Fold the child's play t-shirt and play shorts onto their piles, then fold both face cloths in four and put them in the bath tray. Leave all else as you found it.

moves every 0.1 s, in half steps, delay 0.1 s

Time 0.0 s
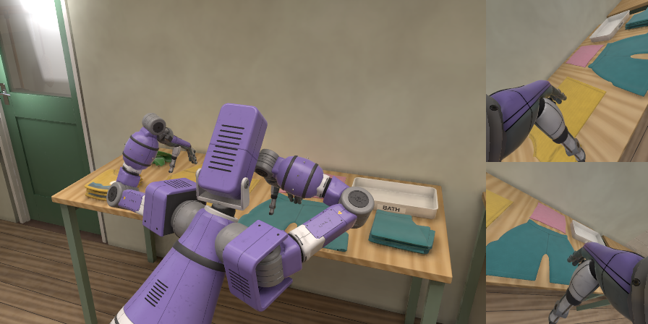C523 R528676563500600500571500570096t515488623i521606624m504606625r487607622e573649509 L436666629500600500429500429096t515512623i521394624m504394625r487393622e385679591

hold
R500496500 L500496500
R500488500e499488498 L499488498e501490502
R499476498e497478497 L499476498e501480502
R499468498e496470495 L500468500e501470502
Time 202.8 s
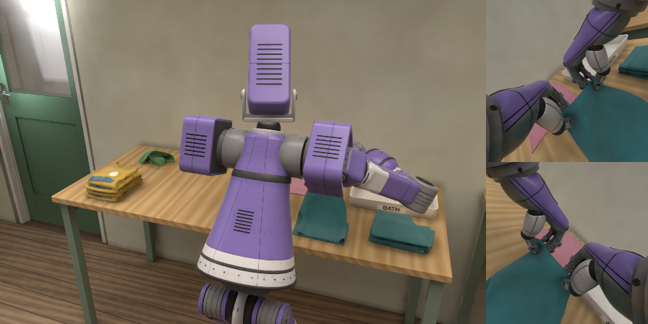C523 R587687619495600504502496600002t516543622i522559625m504560625r487556622e626649527 L566687628506600498429503430006t516458622i521437625m504438625r487441622e470640626

R498446494 L495448494
R499444493 L496446495e501466510
R501442492e511470506 L497442497e502462509
R501442492 L497440497e504466507
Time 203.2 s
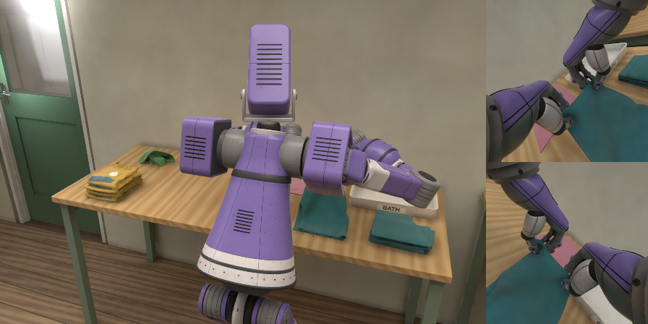C523 R586675618495600504502496600002t516542622i522559625m504560625r487556622e627645529 L565676627506600498429503430006t516458622i521437625m504438625r487441622e470635628

R499440493 L498440494e505468506
R499440493 L498440494e505468506
R499442496 L499442496e507466505
R497442497 L499442496
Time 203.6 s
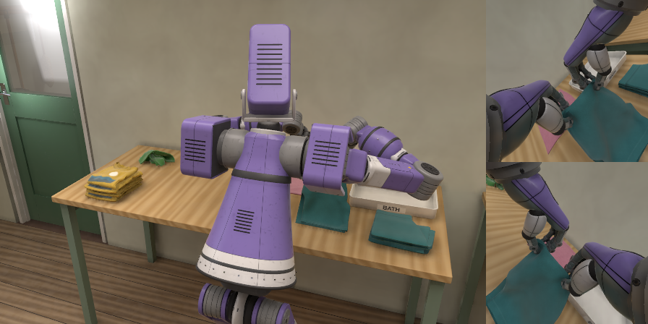C523 R586662616495600504502496600002t516542622i522559625m504559625r487556622e629639531 L565663625506600498429503430006t516458622i521437625m504438625r487441622e472628629

R497442497497500500500 L498442494
R499442496 L496442495498500501500i499510497
R499446496497500500500 L499446496
R499446496 L499448496498500501500
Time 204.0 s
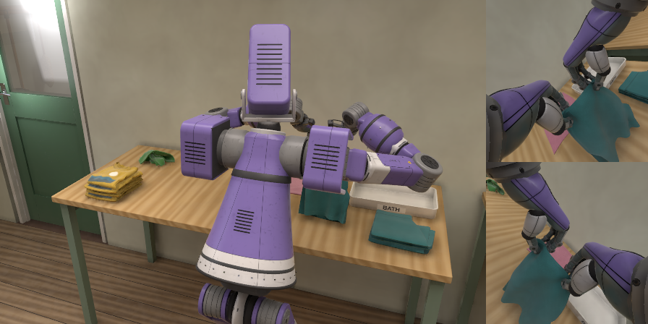C523 R585650615495600503502497600002t516542622i522559625m504559625r487556622e629634535 L564651624506600498429503430006t516458622i521437625m504438625r487441622e473621630

R500450497 L497452497t501489496
R500454497497500500500 L499456498498500501500m500504499
R500458497 L499460498
R500462497 L499462498500500503500i500511497r500501499
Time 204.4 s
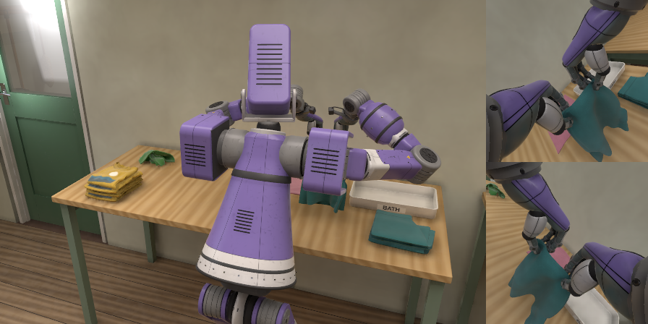C523 R585639615495600501502499600002t516542622i522559625m504559625r487556622e629630539 L564640623505600497429501430005t516458622i521437625m504438625r487441622e475615630

R500468497497500500500 L499468498500500503500
R500474497 L500474500498500501500t501488495m501504498e502478499
R500484500 L498486501r500501500
hold
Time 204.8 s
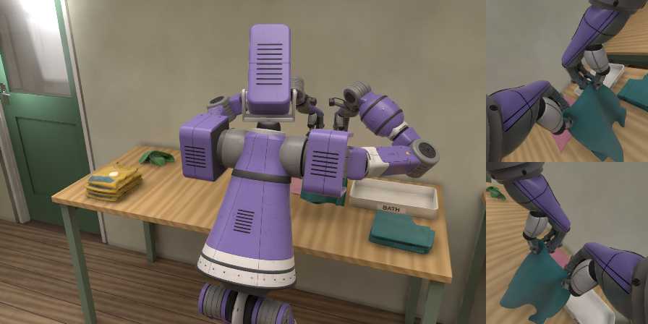C523 R585633614495600500502500600002t516542622i522559625m504559625r487556622e629626542 L564634623504600496429500430005t516458622i522438625m504438625r487441621e476610629

hold
hold
hold
B500498500
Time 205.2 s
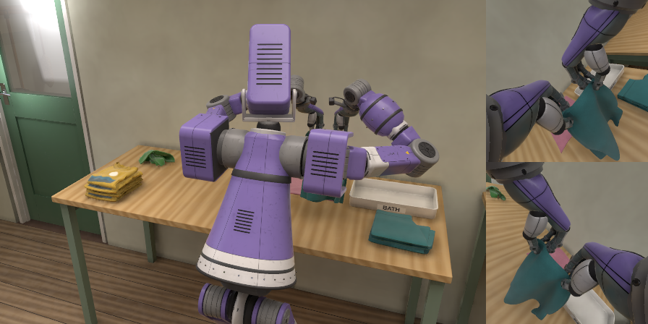C523 R585633614495600500502500600002t516542622i522559625m504559625r487556622e629626543 L564634623504600496429500430005t516458622i522438625m504438625r487442622e476610629

B500495500
B500490499
B499486499
B499482499
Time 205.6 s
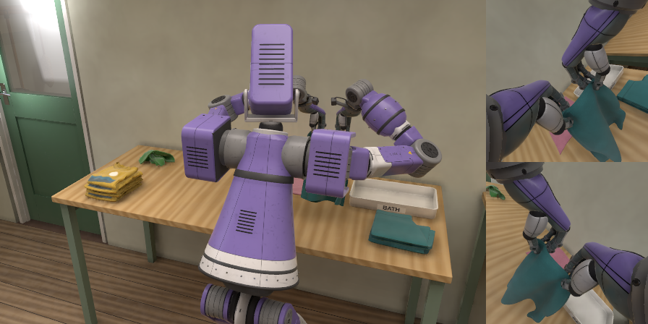C523 R587633613495600500502500600002t516542622i522559625m504559625r487556622e631626542 L566634622504600496429500430005t516458622i522438625m504438625r487442622e478610629

L502500499 B499478499
B499475498
B499472498
B499470498
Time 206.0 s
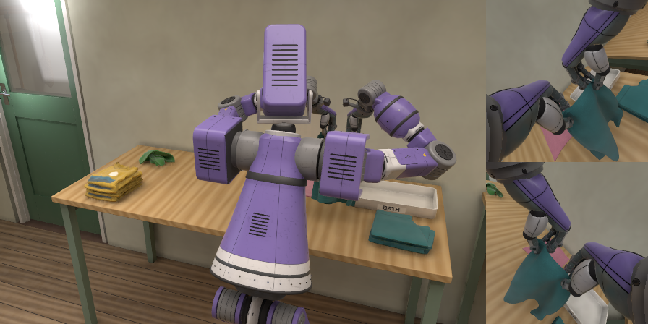C523 R597633608495600500503500600002t516542622i522559625m504559625r487556622e639626537 L576633617504600496428500430005t516458622i522438625m504438625r487442622e487610625

B499467498
B499465497
B499464497
B499464498
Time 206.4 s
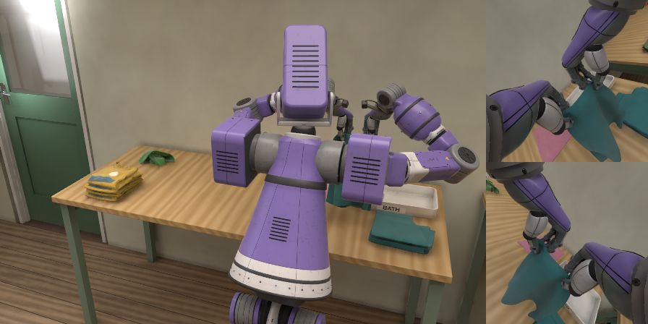C523 R611633601495600500504500600002t516542622i522559625m504559625r487556622e653626530 L591633610504600496428500431005t516458622i522438625m504438625r487442622e501610619

B499463498
B498463497
B498464497
B499464498
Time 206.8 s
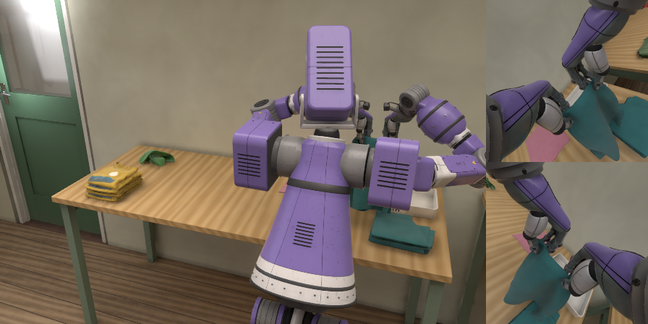C523 R627633594495600500504500600002t516542622i522559625m504559625r487556622e667626522 L606634603504600496427500431005t516458622i522438625m504438625r487442622e516610612

B499466498
B499468498
B499471498
B499473498
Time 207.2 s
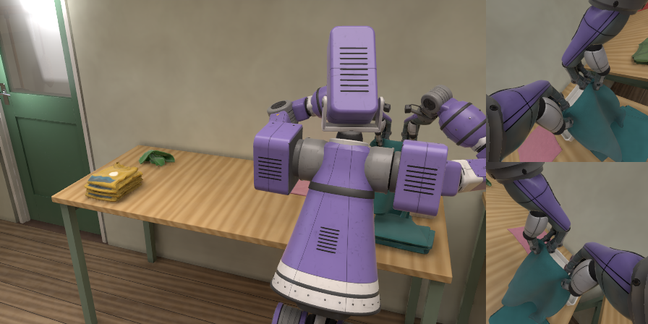C523 R641633587495600500505500600002t516542622i522559625m504559625r487556622e681626515 L620634596503600496427500432005t517458622i522438625m504438625r487442622e531610606

B499476498
B499480499
B499484499
B500488499
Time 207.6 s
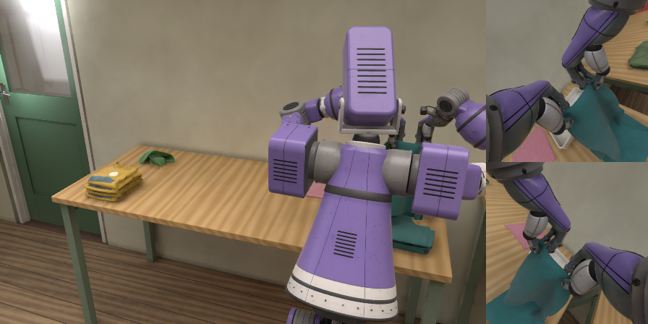C523 R650633582495600500505500600002t516542622i522559625m504559625r487556622e691626509 L630634591503600496427500432005t517458622i522438625m504438625r487442622e541610601

B500493499
B500497500
hold
hold
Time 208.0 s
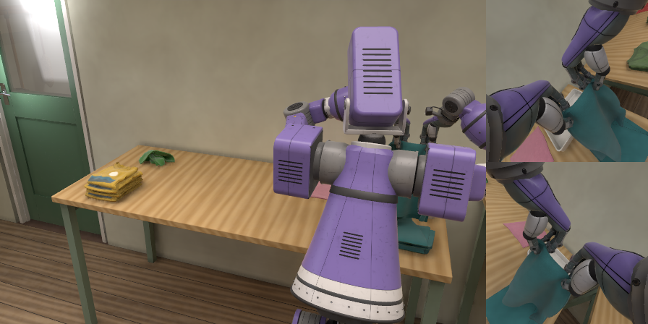C523 R653633581495600500506500600002t516542622i522559625m504559625r487556622e694626507 L632634590503600496427500432005t517458622i522438625m504438625r487442622e545610600

hold
hold
hold
R500500500
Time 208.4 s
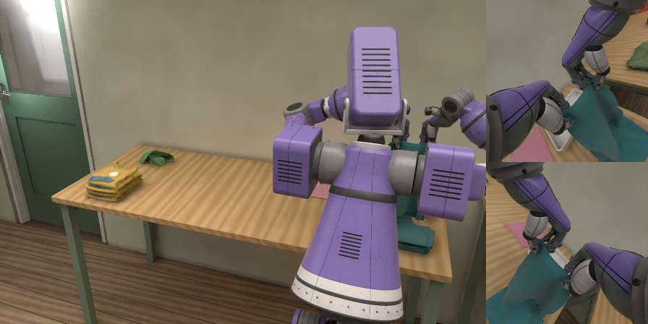C523 R653633581495600500506500600002t516542622i522559625m504559625r487556622e694626508 L632634590503600496427500432005t517458622i522438625m504438625r487442622e545610600

hold
hold
hold
hold
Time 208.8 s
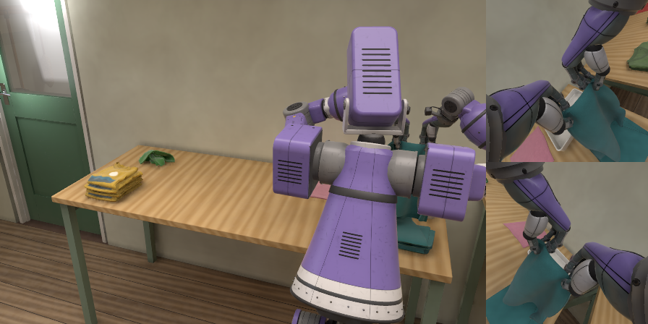C523 R653633581495600500506500600002t516542622i522559625m504559625r487556622e694626508 L632634590503600496427500432005t517458622i522438625m504438625r487442622e545610600

hold
hold
hold
hold
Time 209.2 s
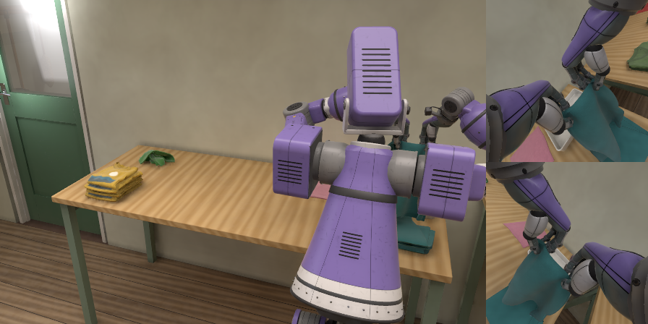C523 R653633581495600500506500600002t516542622i522559625m504559625r487556622e694626508 L632634590503600496427500432005t517458622i522438625m504438625r487442622e545610600

hold
hold
hold
hold
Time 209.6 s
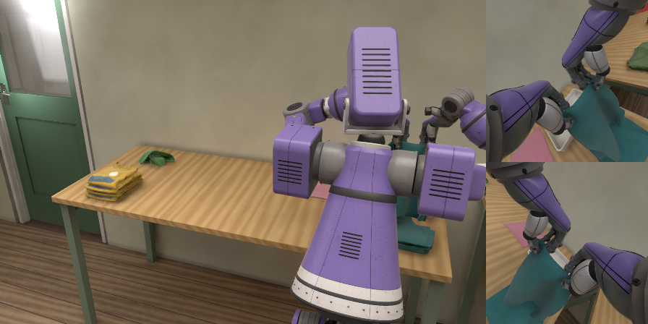C523 R653633581495600500506500600002t516542622i522559625m504559625r487556622e694626508 L632634590503600496427500432005t517458622i522438625m504438625r487442622e545610600

hold
hold
hold
hold
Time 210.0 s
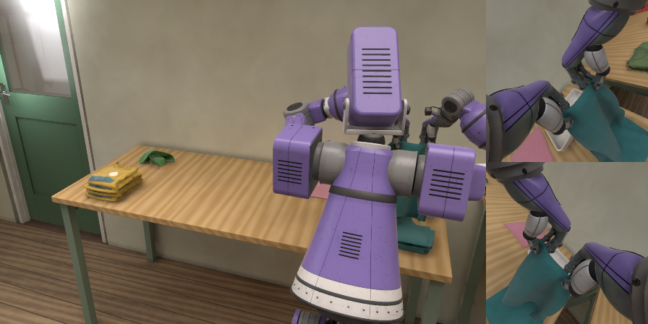C523 R653633581495600500506500600002t516542622i522559625m504559625r487556622e694626508 L632634590503600496427500432005t517458622i522438625m504438625r487442622e545610600

hold
hold
hold
hold
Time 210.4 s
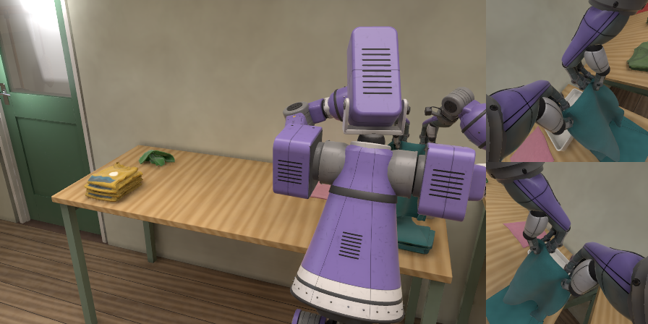C523 R653633581495600500506500600002t516542622i522559625m504559625r487556622e694626508 L632634590503600496427500432005t517458622i522438625m504438625r487442622e545610600

hold
hold
hold
hold
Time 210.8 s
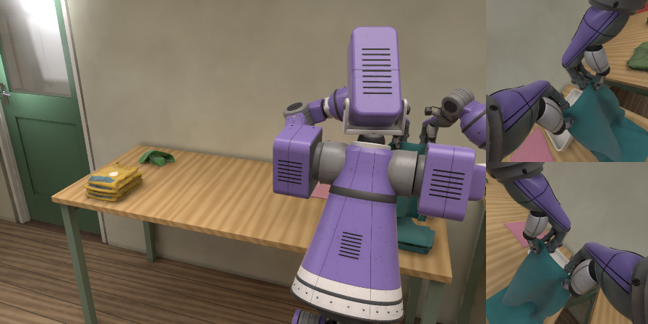C523 R653633581495600500506500600002t516542622i522559625m504559625r487556622e694626508 L632634590503600496427500432005t517458622i522438625m504438625r487442622e545610600

R504500502500502503500 L503498503501498502500
R508500506501502504500 L505498506
R511502509501504507500 L508498509501496502500
R512502511501504507500 L508496509503494503500
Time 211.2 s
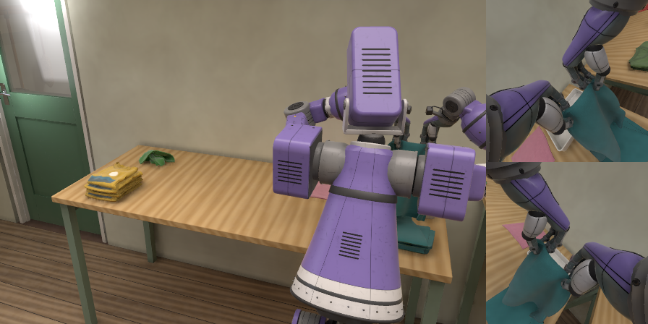C523 R654633582492600501507500600002t516542622i522559625m504559625r487556622e694626507 L633633591503600497427500431005t517458622i522438625m504438625r487442622e545609599

R513502512501506510500 L509494511505494503500
R513502512501506510500 L512494514505494503500
R516504513501506510500 L513494515503494503500
R517504514502506509500 L512494514503494503500
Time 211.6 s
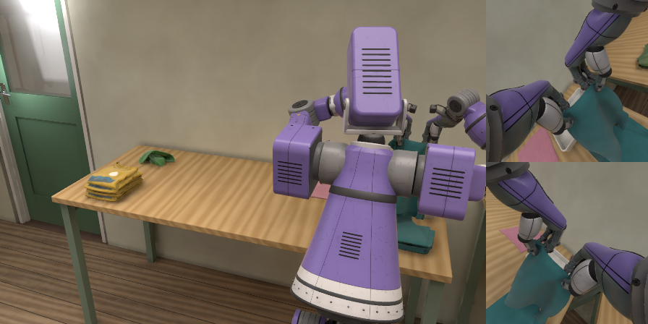C523 R656633584485599501511500599002t516542622i522559625m504559625r487556622e694627507 L635632594500600499431500428005t516458622i522438625m504438625r487442622e549607599

R516504515503506510500 L510494512504494505500
R515504514502506511500 L510494512505494503500
R515504511501506510500 L509494513504494502500
R513502510501506507500 L508496512503494503500
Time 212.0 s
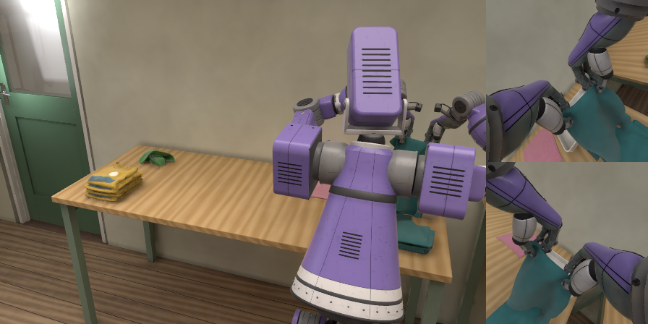C523 R659634588477597503515500599002t515542622i522559625m504559625r487556622e694629506 L638631596498600502434500425005t516458622i522437625m504438624r487442622e553605598

R512502508502506506500 L508496509503494503500
R511504506501504504500 L507496508
R508502503500502503500t502513495
hold
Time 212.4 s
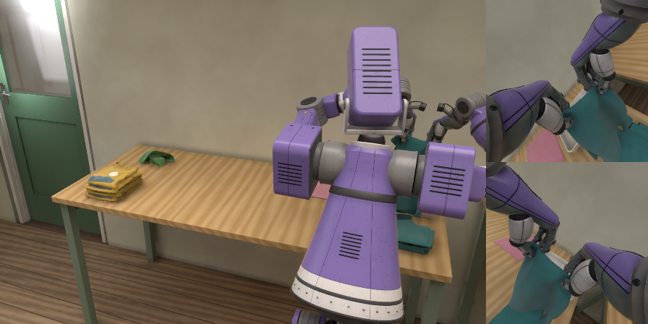C523 R661635590473596505518500598002t515542622i522559625m504559625r487556622e694630505 L640631598496600503436500423005t516458622i522437625m504438624r487442622e555604597

hold
Rr500499500
hold
hold
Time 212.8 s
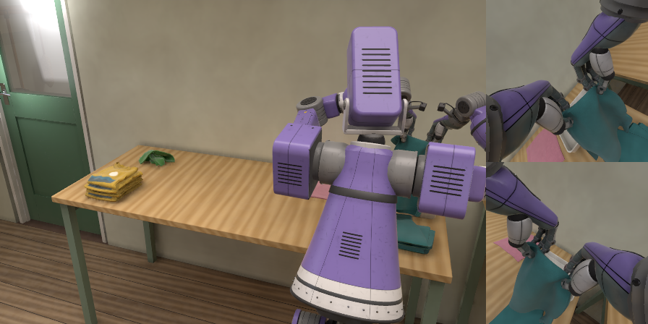C523 R661635590473596505518500598002t515543622i522559625m504559625r487555622e694630505 L640631598496600503436500423005t516458622i522437625m504438624r487442622e555604597

hold
hold
hold
hold
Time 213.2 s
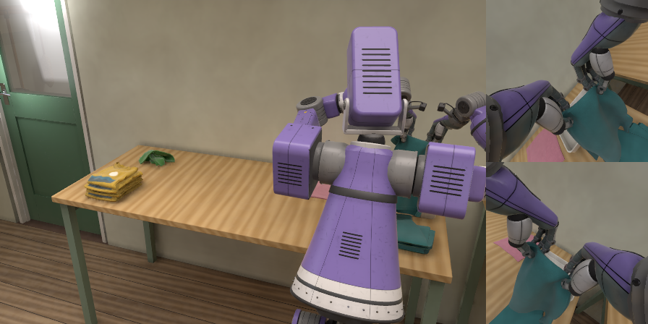C523 R661635590473596505518500598002t515543622i522559625m504559625r487555622e694630505 L640631598496600503436500423005t516458622i522437625m504438624r487442622e555604597

hold
hold
hold
hold
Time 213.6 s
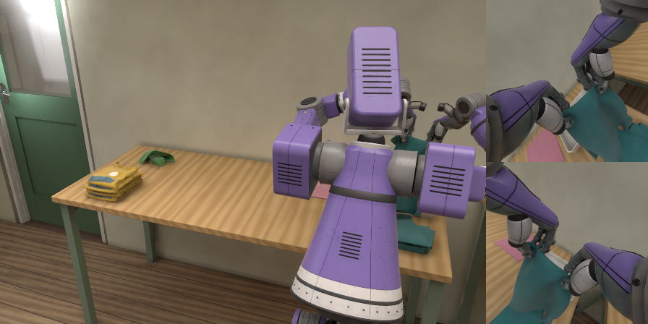C523 R661635590473596505518500598002t515543622i522559625m504559625r487555622e694630505 L640631598496600503436500423005t516458622i522437625m504438624r487442622e555604597

hold
hold
hold
hold
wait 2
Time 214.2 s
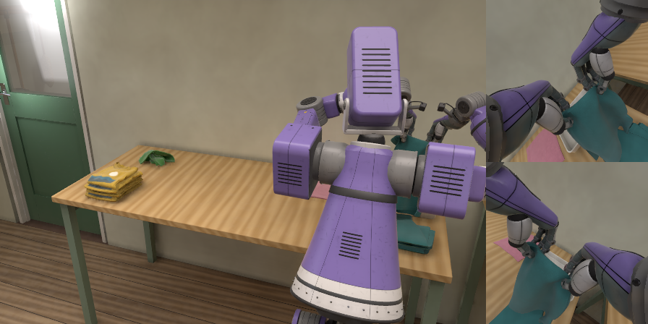C523 R661635590473596505518500598002t515543622i522559625m504559625r487555622e694630505 L640631598496600503436500423005t516458622i522437625m504438624r487442622e555604597

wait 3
R501500502 L497498503
R500500503 L497498505 B498499500
R500502506 L496500511 B497498500
R499500508 L496498511 B495497500
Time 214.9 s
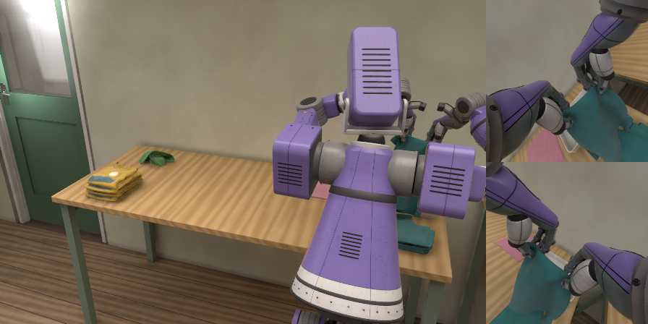C523 R660635590473596505518500598002t515543622i522559625m504559625r487555622e694630505 L640631598496600503436500423005t516458622i522437625m504438624r487442622e555604596

R499500514 L495498515 B494495500
R499500517 L494498518 B493494500
R499500520 L494498521 B492494500
R498500523 L492498525 B490493500
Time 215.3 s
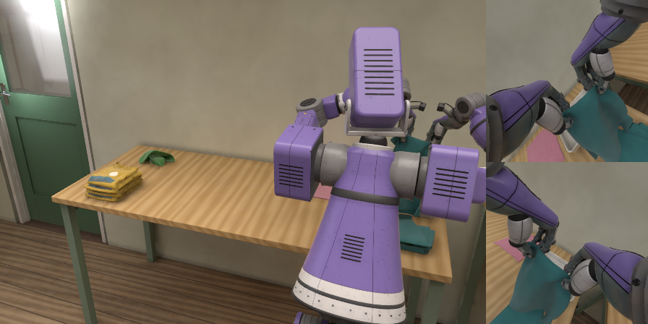C523 R660635590473596505518500598002t515543622i522559625m504559625r487555622e694630505 L640631598496600503436500423005t516458622i522437625m504438624r487442622e555605594

R495500525 L491498526 B489492500
R495500525 L492498528 B489492500
R497502527 L492500531 B488491500
R495502528 L491500532500498500500 B488491500
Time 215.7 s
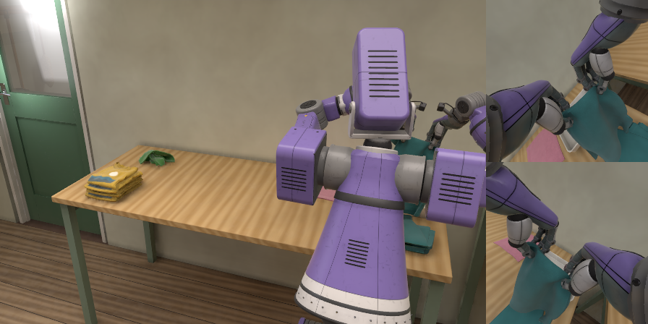C523 R660635590473596505518500598002t515543622i522559625m504559625r487555622e693630505 L640631598496600503436500423005t516458622i522437625m504438624r487442622e554605589

R495500528 L492498531 B488491500
R495500531 L491498532 B487491499
R495500531 L491498532 B487491499
R496500530 L491498532 B487491500
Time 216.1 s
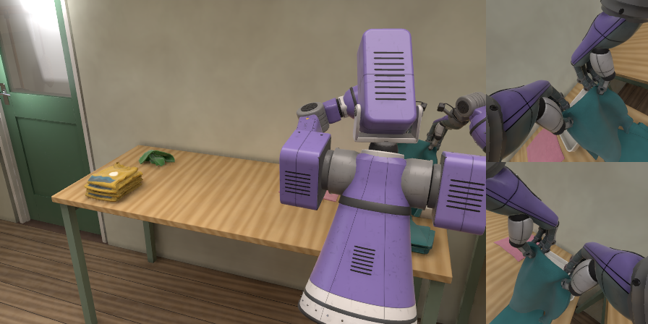C523 R660635589473596505518500598002t515543622i522559625m504559625r487555622e692629504 L640631598496600503437500423005t516458622i522438625m504438624r487442622e554606582

R496500530 L492498531e489494502 B488491500
R495500528 L492498531 B489491500
R497500527 L492498531 B489491500
R497500524 L492498528 B490492500
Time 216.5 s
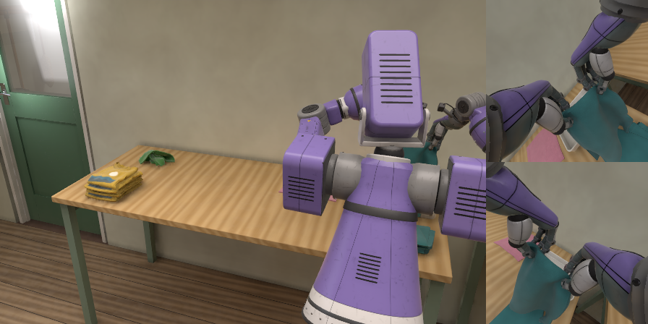C523 R660635589473596505518500598002t515543622i522559625m504559625r487555622e690629502 L640631598496600503436500423005t516458622i522438625m504438624r487442622e554605576

R497502521 L491498523 B491493500
R496500520 L493498522 B492494500
R499500517 L494500521 B493495500
R500500513 L495500515 B494496500
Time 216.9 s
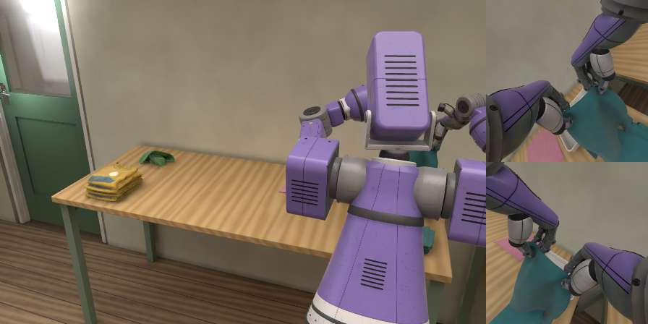C523 R660635589473596505518500598002t515543622i522559625m504559625r487555622e689628501 L640631597496600503437500423005t516458622i522438625m504438624r487442622e554606571

R501502510 L496500511 B496497500
R501502507 L497498508 B497498500
hold
hold
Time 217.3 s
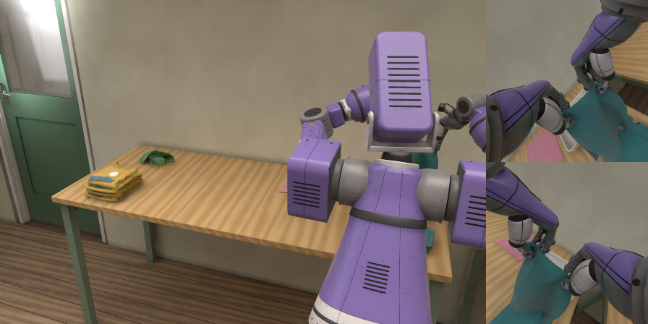C523 R660635589473596505518500598002t515543622i522559625m504559625r487555622e688627500 L640631597496600503436500423005t516458622i522438625m504438624r487442622e554606569

hold
hold
hold
R500500500 L500500500
hold
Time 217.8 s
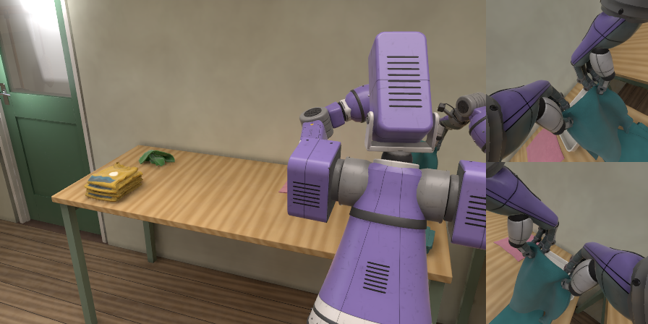C523 R660635589473596505518500598002t515543622i522559625m504559625r487555622e688627500 L640631597496600503437500423005t516458622i522438625m504438624r487442622e554606569

R503504500 L503502500
R511512501 L507508502
R517518501 L513516502
R518520500 L517522501499500498500
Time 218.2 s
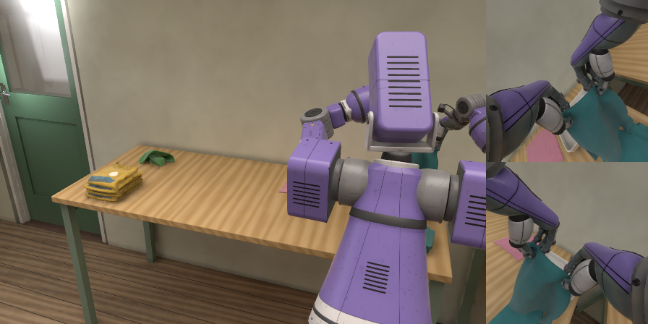C523 R661636589473596505518500598002t515543622i522559625m504559625r487555622e688628500 L640632597496600503437500423005t516458622i522438625m504438624r487442622e555606569

R519522497500500497500 L517524501
R516522497 L511524501
R509524495 L504524499500500497500
R503524495500500497500 L498524494
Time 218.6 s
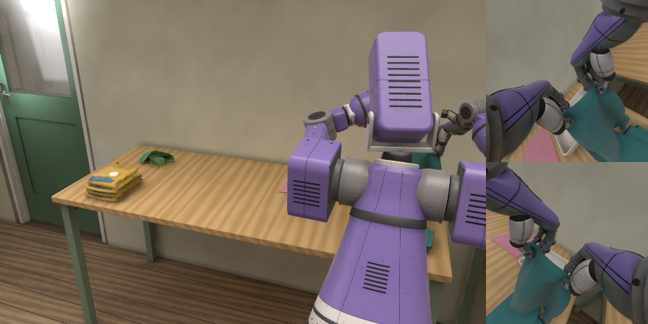C523 R665640589474596505518499598002t515543622i522559625m504559625r487555622e689630498 L644637598497600502436500423005t516458622i522438625m504438624r487442622e558609569

R497522490502500496500 L491524489500500497500
R491522481503500495500 L487524482503500495500
R486522472506500495500 L482524473505500493500
R480524464506498495500 L476524466503502492500
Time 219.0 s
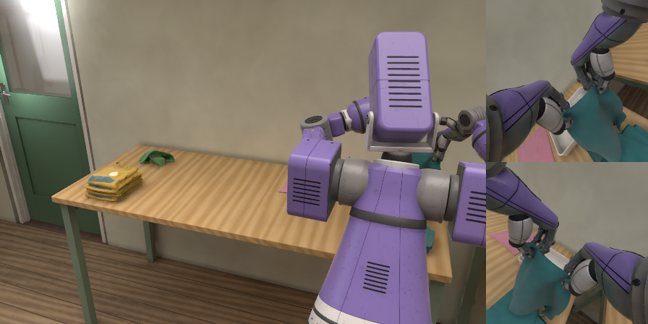C523 R664645587477597507518497598002t515543622i522559625m504559625r487555622e690634495 L643642595500600503436502423005t516458622i522438625m504438624r487442622e554613570

R477522461506498495500 L471522464503502492500
R477522461506498495500m500495498 L473526465503502495500e459516504
R477522461506498495500 L474528467503502495500e463514503
R479520463505498493500 L474526467500500494500
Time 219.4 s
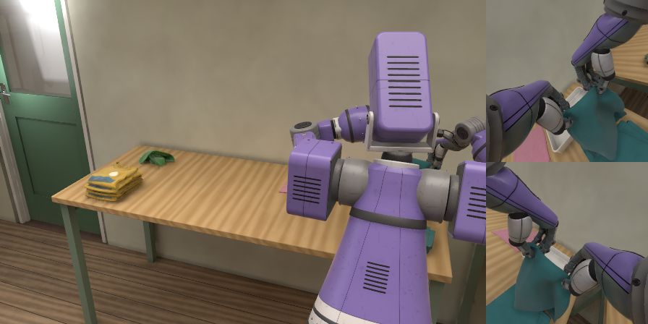C523 R659650579481597512517492598002t515543622i522559625m504559625r487555622e693639488 L638648587505600507435508424005t516458622i522437625m504438624r487442622e546618571

R477520464503498495500 L474524467502500496500
R477520467503498495500 L475522468502500496500
R478522466503498495500 L475524468502502496500
R478518466503498495500e508504475 L477522470502502496500
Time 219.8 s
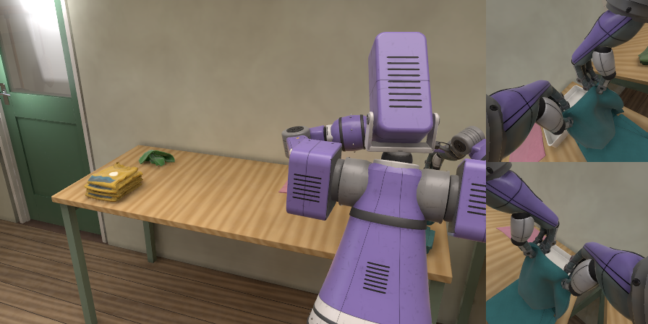C523 R654655572485598515515487598001t515543622i522559625m504559625r487555622e695642482 L633653580509599508435512425005t516458622i522438625m504438624r487442622e539622571

R477520464 L475524468502500496500
R477522467502500496500 L477524470500500497500
R478522469502500496500 L478524471500502497500
R480520470500498497500 L478524471
